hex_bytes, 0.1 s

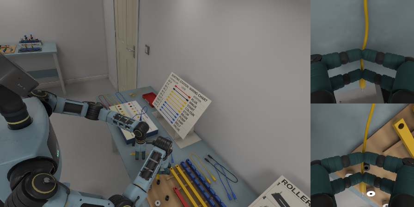R 93 800 499, 1 100 3, 98 0 -20, 0, tips 19 -4 109, 19 7 110, -19 6 108, -19 -6 108. L -17 839 624, 0 100 0, 9 0 -100, 0, tips 19 5 108, 19 -6 109, -19 -6 107, -19 7 107. Base. Camera 862, 5 58 81, 100 -9 0

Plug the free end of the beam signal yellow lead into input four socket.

8037867817D58D8703FFF8008117F48007E77E68007EF7ED8008117ED7FC7D76F480C844802FED800800800800800800800800800800800800800800800
